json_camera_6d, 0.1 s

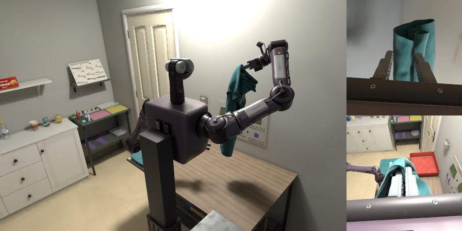R 405 -276 1332, -61 18 78, 71 -32 63, 3. L 244 215 1560, 95 21 -23, 30 -39 87, 39. Base. Camera 1100, -7 -92 -39
{"right": {"position": [0.405, -0.276, 1.332], "rotation": [-0.358, -0.931, -0.066, 0.710, -0.318, 0.628], "gripper": 0.003}, "left": {"position": [0.244, 0.215, 1.560], "rotation": [-0.096, 0.896, 0.434, 0.297, -0.390, 0.871], "gripper": 0.039}, "base": [0.000, 0.000, 0.000]}

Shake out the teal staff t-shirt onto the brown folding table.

{"right": {"position": [0.405, -0.276, 1.331], "rotation": [-0.357, -0.932, -0.066, 0.710, -0.316, 0.629], "gripper": 0.000}, "left": {"position": [0.246, 0.215, 1.561], "rotation": [-0.096, 0.895, 0.435, 0.306, -0.389, 0.869], "gripper": 0.053}, "base": [0.000, 0.000, 0.000]}
